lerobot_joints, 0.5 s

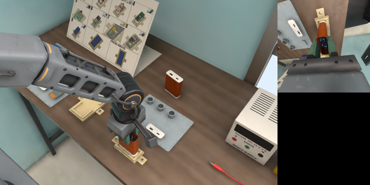R joints 24 19 116 1 44 70, 427 -158 98, 0 1 -100, -100 7 0, 24. Torso joints 505. Camera 134 -426 732, 52 40 -75, 61 -80 -1
{"j1.pos": 23.6, "j2.pos": 19.4, "j3.pos": 116.4, "j4.pos": 0.7, "j5.pos": 44.1, "j6.pos": 69.8, "grip.pos": 26, "t1.pos": 504.9}

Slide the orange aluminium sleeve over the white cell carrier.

{"j1.pos": 23.5, "j2.pos": 20.5, "j3.pos": 116.8, "j4.pos": 0.7, "j5.pos": 42.6, "j6.pos": 69.7, "grip.pos": 20, "t1.pos": 505.0}
